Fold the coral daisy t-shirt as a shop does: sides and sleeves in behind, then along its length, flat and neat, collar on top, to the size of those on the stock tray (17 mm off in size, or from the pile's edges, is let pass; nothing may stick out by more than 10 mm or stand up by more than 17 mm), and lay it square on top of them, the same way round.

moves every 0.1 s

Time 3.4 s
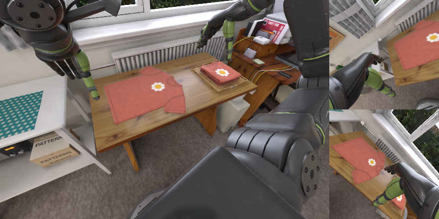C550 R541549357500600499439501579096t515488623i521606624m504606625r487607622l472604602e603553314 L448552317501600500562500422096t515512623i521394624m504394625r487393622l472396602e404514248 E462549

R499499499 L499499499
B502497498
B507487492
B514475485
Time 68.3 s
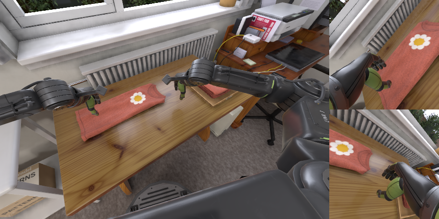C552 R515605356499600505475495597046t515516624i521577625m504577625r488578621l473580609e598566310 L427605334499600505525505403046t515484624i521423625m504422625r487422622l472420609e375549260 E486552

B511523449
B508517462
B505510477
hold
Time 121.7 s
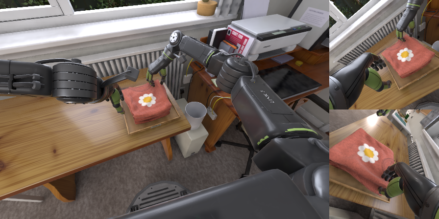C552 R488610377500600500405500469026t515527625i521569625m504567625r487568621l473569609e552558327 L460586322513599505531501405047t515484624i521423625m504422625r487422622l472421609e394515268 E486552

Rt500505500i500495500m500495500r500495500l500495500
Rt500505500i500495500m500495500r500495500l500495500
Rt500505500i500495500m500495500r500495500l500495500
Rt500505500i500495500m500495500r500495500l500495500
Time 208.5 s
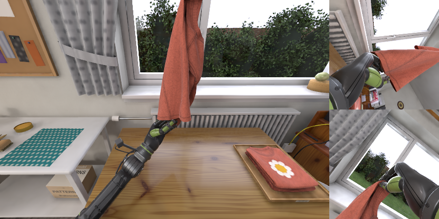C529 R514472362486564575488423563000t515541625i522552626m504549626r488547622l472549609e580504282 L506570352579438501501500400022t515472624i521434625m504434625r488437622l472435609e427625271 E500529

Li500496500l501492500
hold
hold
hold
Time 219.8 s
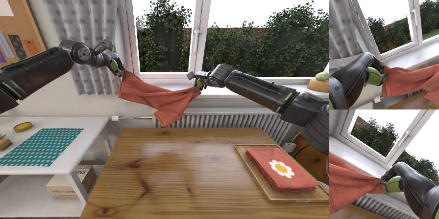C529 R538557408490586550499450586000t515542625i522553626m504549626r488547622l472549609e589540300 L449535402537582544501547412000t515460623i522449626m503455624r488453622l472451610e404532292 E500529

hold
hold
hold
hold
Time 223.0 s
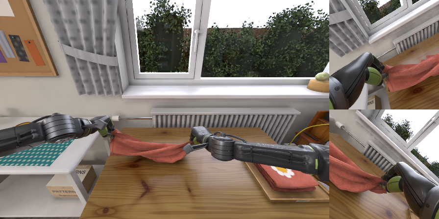C529 R531609361492592539483460590000t515542625i522553626m504549626r488547622l472549609e609560289 L443592354522594528499529404000t514460623i522449626m503455624r488453622l472451610e376548266 E500529

R498519474498498499500 L500521474497501503500
R498517474498498499500 L500520476497502503500
R498514474499498500500e504505495 L500518477496501503500
R498512475499498500500 L501515477496501504500
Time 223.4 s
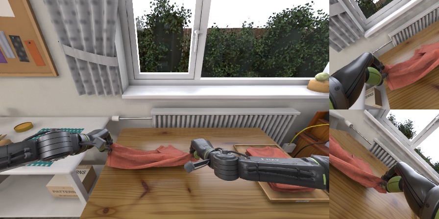C529 R530617349492593537480462590000t515542625i522553626m504549626r488547622l472549609e612564287 L442601344518596523496524403000t514460623i522449626m503455624r488453622l472451610e373551262 E500529

R499511476498498500500 L502514478497501504500
R498510476498498500500 L502513480497501503500
R499508477499498499500 L503511481497501503500
R499507478499498499500 L503510483497501503500
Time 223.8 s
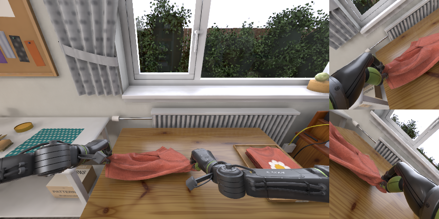C529 R529621339491593535477464590000t515542625i522553626m504549626r488547622l472549609e614567284 L443607335514597518493519402000t514460623i522449626m503454624r488453622l472451610e372553260 E500529

R499506480 L504509484497501502500
R499505481499499500500 L504508485497501502500
R499504483499498500500 L503506487498501502500
R500503486e501500498 L503505489498501502500
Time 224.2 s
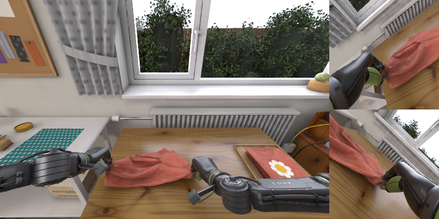C529 R529624332491594533475465590000t515542625i522553626m504549626r488547622l472549609e615569282 L445611329511598514491515402000t515460623i522449626m503454624r488453622l472451610e372554260 E500529

R500502488 L503504490498501502500
R500500493
R500499497499500500500 L501499498
hold
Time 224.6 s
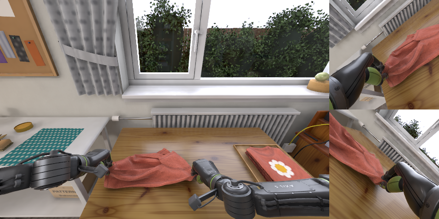C529 R529624329491594533475466591000t515542625i522553626m504549626r488547622l472549609e615569282 L445611327510599513491514401000t515460623i522449626m503454624r488453622l472451610e372554260 E500529

hold
hold
L500499499
R501500500
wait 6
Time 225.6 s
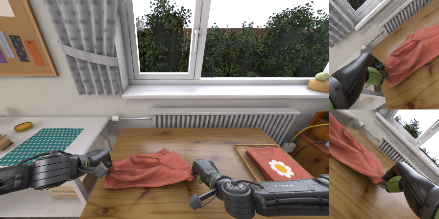C529 R529624329491594533475466591000t515542625i522553626m504549626r488547622l472549609e615569282 L445611327510599513491514401000t515460623i522449626m503454624r488453622l472451610e372554260 E500529

E500506
E500526
E500553
E500573
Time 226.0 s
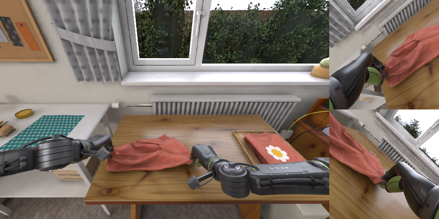C537 R529621330491594533475466591000t515542625i522553626m504549626r488547622l472549609e615566283 L445608328510599513491514401000t515460623i522449626m503454624r488453622l472451610e372551261 E500536

E500572
E500549
hold
hold
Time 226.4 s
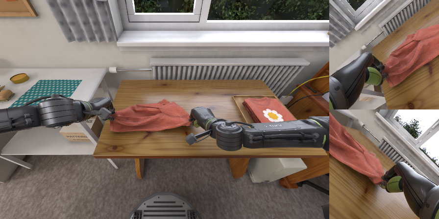C549 R529616332491594533475466591000t515542625i522553626m504549626r488547622l472549609e615561285 L445604330510599513491514401000t515460623i522449626m503454624r488453622l472451610e372546263 E500548

hold
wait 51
Rt506539477i497476488m501488493r499502500l500502500
Rt503520489i498491495m500501497r499512501l498511502
Rt501490499i499513500m499518500r499522501l498523501
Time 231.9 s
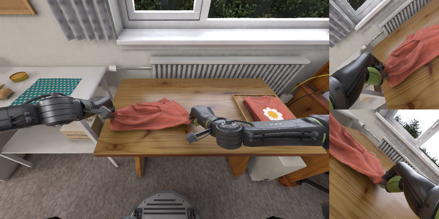C549 R529616333491594533475466591000t515542624i521554627m505551626r487550622l472552610e615561285 L445604330510599513491514401000t515460623i522449626m503454624r488453622l472451610e372546263 E500549

Rt500474500i499520500m499522500r500523500l500523500
Rt500470501i500524499m500519500r501514499
Rt500482501i500514499m500513500r501510499l501509499
Ri500505499m500507500r500507500l501506499
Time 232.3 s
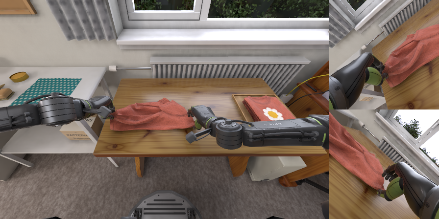C549 R529616333491594533475466591041t515518624i521576626m504573625r487572622l471575610e615561285 L445604330510599513491514401000t515460623i522449626m503454624r488453622l472451610e372546263 E500549

Rt500501500m500503500
Rt500501500r500502500
hold
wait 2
R501497500
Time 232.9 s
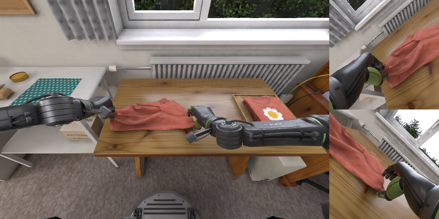C549 R529616333491594533475466591046t515516624i521578625m504577626r487578622l472580609e615561285 L445604330510599513491514401000t515460623i522449626m503454624r488453622l472451610e372546263 E500549

R503493500499501500500
R504488500498502499500
R505485500498502499500
R505483500497502500500
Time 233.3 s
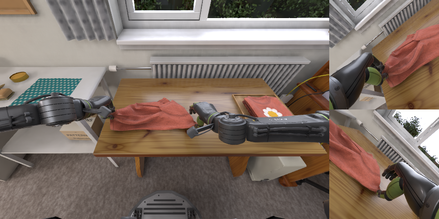C549 R531612333492595531476468592046t515516624i521578625m504577626r487578622l472580609e616558285 L445604330510599513491514401000t515460623i522449626m503454624r488453622l472451610e372546263 E500549

R505482500497503500500
R504483501497503499500
R503485503496503499500e497486504
R501487505495505499500e494487508
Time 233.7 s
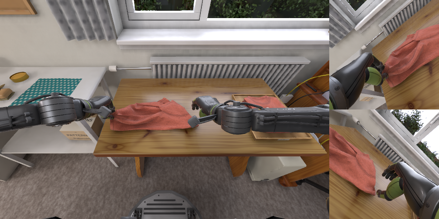C549 R533605334495597525481474595046t515516624i521578625m504577626r487578622l472580609e616553285 L445604330510599513491514401000t515460623i522449626m503454624r488453622l472451610e372546263 E500549

R499490509495509500500e488489513
R496493515494511500500
R493494524494513500500
R490494530494514500500
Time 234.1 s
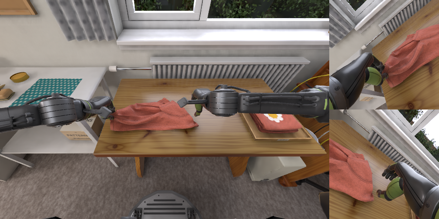C549 R530602342499599517498483599046t515516624i521578625m504577626r487578622l472580609e609549293 L445604330510599513491514401000t515460623i522449626m503454624r488453622l472451610e372546263 E500549

R489495533494514500500
R489496533494514500500
R490498529494514501500e470497520
R490501524495513502500e471497517
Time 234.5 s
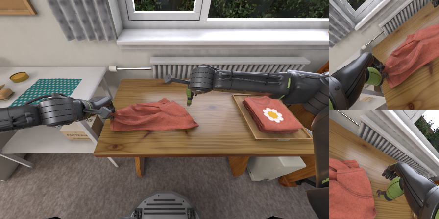C549 R525602355501600507520493598046t515516624i521578625m504577626r487578622l472580609e596548302 L445604330510599513491514401000t515460623i522449626m503454624r488453622l472451610e372546263 E500549

R490503522495513502500
R490505519495512502500
R490506517496511502500
R490508515497510501500
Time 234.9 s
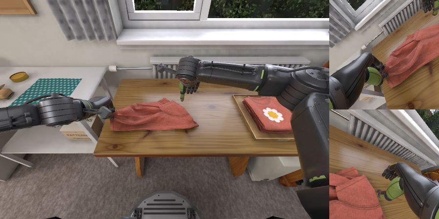C549 R520604364499600499537501593046t515516624i521578625m504577626r487578622l472580609e584549308 L445604330510599513491514401000t515460623i522449626m503454624r488453622l472451610e372546262 E500549

R491508513497509501500
R492508511497508502500
R493507509497507502500
R495505506498505501500
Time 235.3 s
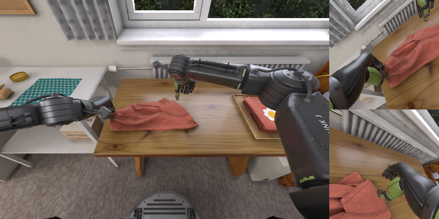C549 R516608368497600494547507588046t515516624i521578625m504577626r487578622l472580609e575552311 L445604330510599513491514401000t515460623i522449626m503454624r488453622l472451610e372546262 E500549

R498502502500503500500
hold
R501499499
hold
R500499500500499500500t500505500i500495500m500495500r500495500l500495500
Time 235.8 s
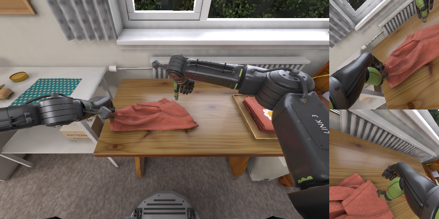C549 R516609369497600494549507587046t515516624i521578625m504577626r487578622l472580609e574552311 L445604330510599513491514401000t515460623i522449626m503454624r488453622l472451610e372546262 E500549

R496499502500498500500
R492500504500496500500t500502500i500499500m500499500
R489501506501494500500t501513498i500494499m500497499
R487502507501492500500t500504500i500498500m500498500
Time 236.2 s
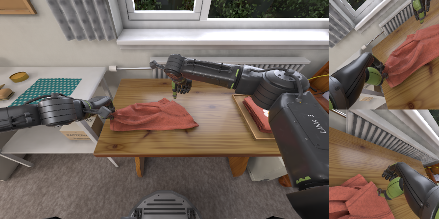C549 R513609371497600494544506590035t516523624i521573625m504573625r487573622l472575609e571553312 L445604330510599513491514401000t515460623i522449626m503454624r488453622l472451610e372546262 E500549

R484503508501490500500t500511498i500494499m500496499
R484504509501489500500t499494501i500502501m500501501
R484506509501489500500m500502500
R485508509502489500500e488502502
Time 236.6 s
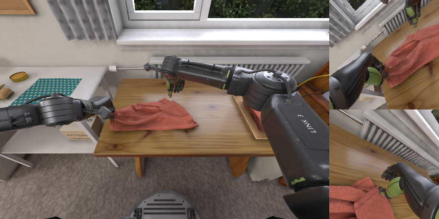C549 R505612375499600495529506596033t515524624i521571626m504572625r487573622l472575609e566554313 L445604330510599513491514401000t515460623i522449626m503454624r488453622l472451610e372546262 E500549

R485509507502489500500
R487510506501491500500
R488514506501493500500
R491516505501494500500
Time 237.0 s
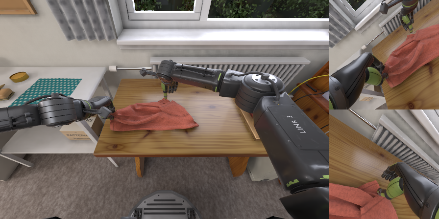C549 R499617378500600496515504599036t515521625i521572626m504573625r487573622l472575609e561557313 L445604330510599513491514401000t515460623i522449626m503454624r488453622l472451610e372546262 E500549

R494515503501495500500
R498513501501496500500
R500510499
R501508499
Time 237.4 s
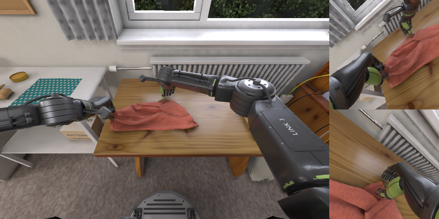C549 R497623379500600496509504600036t515521625i521572626m504573625r487573622l472575609e559561313 L445604330510599513491514401000t515460623i522449626m503454624r488453622l472451610e372546262 E500549

R501505499
R501503499
R501501499
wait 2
Rt500506500i500494500m500495500r500494500l500495500
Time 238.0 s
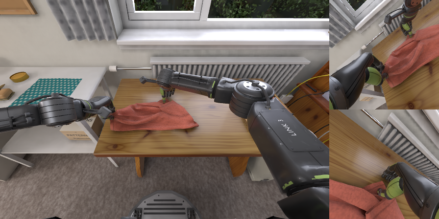C549 R497625379500600497509503600036t515521625i521572626m504573625r487573622l472575609e559562313 L445604330510599513491514401000t514460623i522449626m503454624r488453622l472451610e372546263 E500549

hold
Rt500506499i500493499m500495500r500494500l500495500
Rt500506499i500493499m500495500r500494500l500495500
Rt500505500i500494500m500495500r500494500l500495500
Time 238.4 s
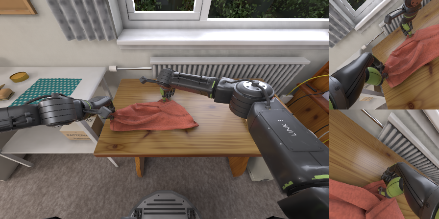C549 R497625379500600497509503600023t515527624i521564625m504566625r487565622l472568609e559562313 L445604330510599513491514401000t515460623i522449626m503454624r488453622l472451610e372546263 E500549

Rm500495500r500494500l500495500
Rt500504500i500496500m500495500r500494500l501495500
Rt500506500i500494500m500495500r500494500l501495500
Rm500495500r500494500l500495500
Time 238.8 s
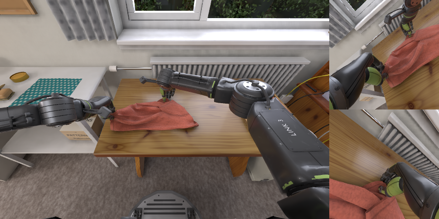C549 R497625379500600497509503600013t514531625i521559626m504560625r487558622l473562609e559562313 L445604330510599513491514401000t515460623i522449626m503454624r488453622l472451610e372546263 E500549

Rt501506500i500494500m500495500r500494500l500495500
Rt501507500i500494500m500495500r500494500l500495500
Rt501507499i500494499m500495500r500494499l500495500
Rt500508499i500493498m500495500r500495499l500495500
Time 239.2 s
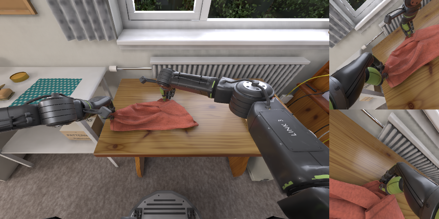C549 R497625379500600497509503600003t515536625i521553626m504554625r487551622l472556609e559562313 L445604330510599513491514401000t515460623i522449626m503454624r488453622l472451610e372546263 E500549

Rm500495500l500495500
Rt500503499m500494500l500495500
Rt502517494i499492497m501496498
Rt504533485i498483493m501492495
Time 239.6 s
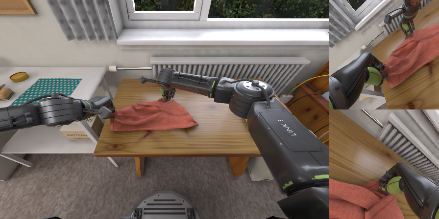C549 R497625379500600497509503600000t515536625i521551626m504550626r487547621l472549609e559562313 L445604330510599513491514401000t515460623i522449626m503454624r488453622l472451610e372546263 E500549

R501501499t506546474i497476488m501489492
Ri497475487
Rt506544474
hold
hold
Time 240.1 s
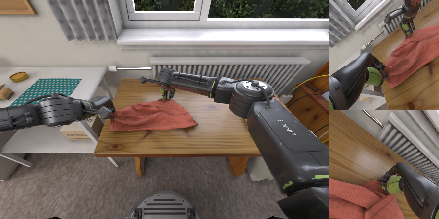C549 R497625379500600497509503600000t516540625i522551626m508551626r487547621l472549609e559562313 L445604330510599513491514401000t515460623i522449626m503454624r488453622l472451610e372546263 E500549

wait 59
R501499499 Lt506465480i496525487m502508495r500499500l500499500
R501497500 Lt503483492i499506497m501496500r499490501l498492501
R501493500501500500500 Lt501511500i499483501m500480501r499474501l498475501
R501489500502499500500 Lt500526501i500474499m498467502r499471500l500473500
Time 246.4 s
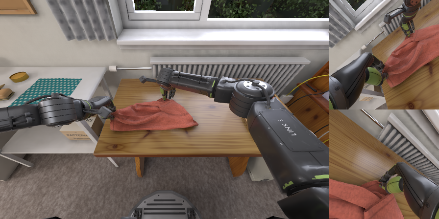C549 R497624379500600497509503600000t516540625i522551626m508551626r487547621l472549609e559561313 L445604330510599513491514401000t516459622i522445626m504446625r487441623l470441611e372546262 E500549

R502486501502499500500 L499497499t499531503i499474499m499472500r501481499l502481499
R503484501502499500500 L498495499500499499500t499518501i499485498m500486499r501490499l501491499
R504482501503499500500 L497493499t500505500i499496499l501494499
R505480501503499500500e507488500 L496493499500499499500
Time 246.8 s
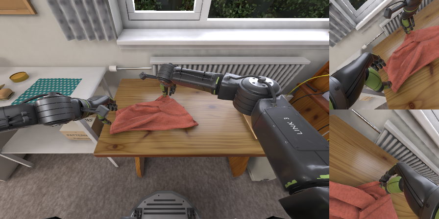C549 R498618380500600501507499600000t516540625i522551626m508551626r487547621l472549609e562558313 L444603330511599513492514401051t515486624i521420625m504420625r487420622l472420610e371546261 E500549

R505478501503499500500e507486500 L495493500500499498500
R506475501504499500500 L494492500e496499490
R508473501504499500500 L494491500500499498500
R509470500505499500500 L495490500500499498500
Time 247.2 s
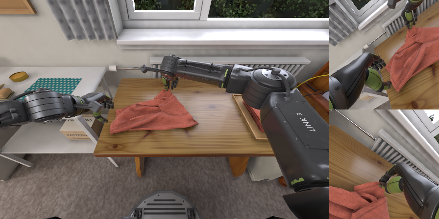C549 R500607381500600506506494600000t516540625i522551626m508551626r487547621l472549609e566552313 L441599330514598513494514401051t515486624i521421625m504420625r487420622l472418609e370545257 E500549

R512469499506499500500 L495492500500499498500
R514465499507498500500 L496492501500499498500
R517463499507497500500 L497491501500499497500
R519461499508498500500e521481493 L497491501500499497500
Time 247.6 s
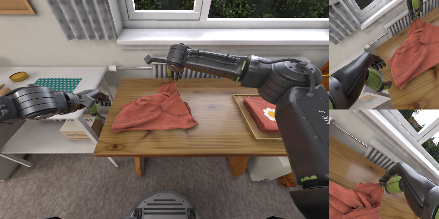C549 R506593382500599516503484599000t516540625i522551626m508551626r487547621l472549609e574546311 L439596331517598513496514401051t515486624i521421625m504420625r487420622l472418609e369546254 E500549

R521461499508498499500 L497492502500499497500
R522461498508498499500 L498492502501500496500
R522463498507498500500 L499493503501500495500
R521464498507498500500 L499493504500500495500
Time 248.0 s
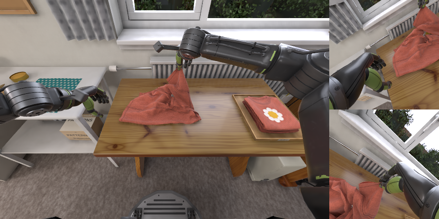C549 R515576382500596528500472596000t516540625i522551626m508551626r487547621l472549609e584539307 L438593332523596514497515401051t515486624i521421625m504420625r487420622l472418609e368546251 E500549

R520465497507499500500e518486489 L499494505500500495500
R520467496507500500500 L499494506501500495500
R519470495507500500500 L499494506501500495500
R518472495506500500500 L500494507501500495500
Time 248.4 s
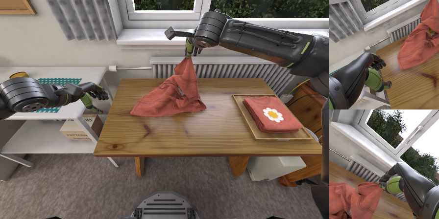C549 R522563382500593537499463593000t516540625i522551626m508551626r487547621l472549609e592534302 L438591335530594515498516401051t515486624i521421625m504420625r487420622l472418609e368547250 E500549

R517474494505500500500 L500494507500499495500
R516475494505500500500 L500495507500499496500
R515478494505500500500 L500496506501500496500
R514480495504500500500e511493490 L500496507501500496500
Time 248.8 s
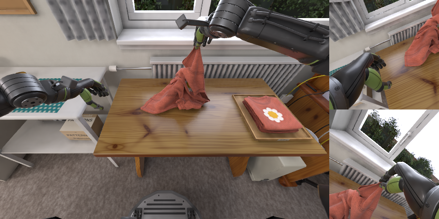C549 R530551380500589545499455589000t516540625i522551626m508551626r487547621l472549609e598532298 L437589339537592516500517401051t515486624i521421625m504420625r487420622l472418609e368547251 E500549

R512484496503500500500 L500496506500500497500
R510487496503500500500 L500497505500500497500
R507490496503500500500 L501498505501500497500
R505492497 L501498504501500498500
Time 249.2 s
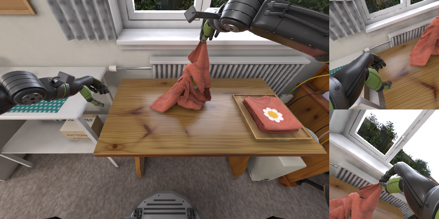C549 R534546379500587550499450587000t516540625i522551626m508551625r487547621l472549609e601530295 L437588342541590516501517401051t515486624i521421625m504420625r487420622l472418609e368547252 E500549

hold
R502498499
hold
hold
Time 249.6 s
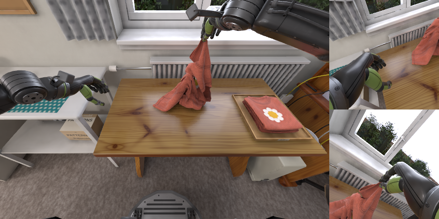C549 R535545379500587550499450587000t516540625i522551626m508551625r487547621l472549609e602530294 L437588342542589516501517402051t515486624i521421625m504420625r487420622l472418609e368547252 E500549

hold
hold
hold
R501499498 L501499499
hold
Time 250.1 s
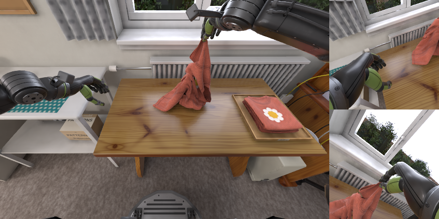C549 R535545379500587550499450587000t516540625i522551626m508551625r487547621l472549609e602530294 L437588342542589516501517402051t515486624i521421625m504420625r487420622l472418609e368547252 E500549

hold
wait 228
R500491498502500500500
R498483497503499500500
R495476495504499501500
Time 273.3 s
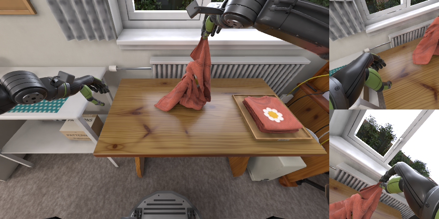C549 R534542378499586552498448586000t516540625i522551626m508551626r487547621l472549609e602529294 L437588342542589516501517402051t515486624i521421625m504420625r487420622l472418609e368547252 E500549

R494472495504499501500
R493467494505499500500e495486498
R493463494506499500500e494484497
R492460493506498500500e493483497
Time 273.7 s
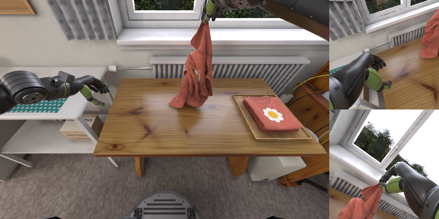C549 R531528377498582558497442582000t516540625i522551626m508551626r487547621l472549609e600523293 L437588342542589516501517402051t515486624i521421625m504420625r487420622l472418609e368547252 E500549

R491458493506498501500 L501498499
R491456493507498501500
R492456493507498500500
R492456493507499500500
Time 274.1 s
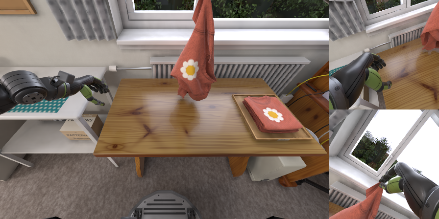C549 R527509374496576565495435576000t516540625i522551626m508551626r487547621l472549609e596517293 L437588342542589516501517402051t515486624i521421625m504420625r487420622l472418609e368547252 E500549

R492458492507499501500e490483496
R492460492507498501500
R493462493506498500500
R494466495506499500500
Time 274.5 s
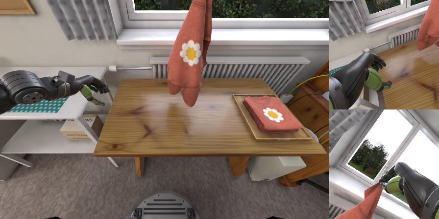C549 R522492372494569572494428569000t516540625i522551626m508551626r487547621l472549609e591510291 L437588342542589516501517402051t515486624i521421625m504420625r487420622l472418609e368547252 E500549

R495470495505499501500
R496476495504499501500
R498481496503499500500
R499488497502500500500
